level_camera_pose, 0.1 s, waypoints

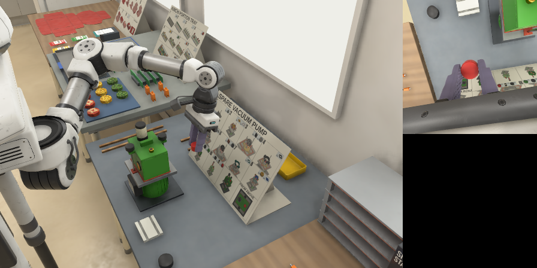R -39 662 829, -21 97 -13, -51 0 86, 27. Base. Camera 953, -2 60 80, 100 3 0
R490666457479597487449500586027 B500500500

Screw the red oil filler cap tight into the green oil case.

R483666460482597482430500571000
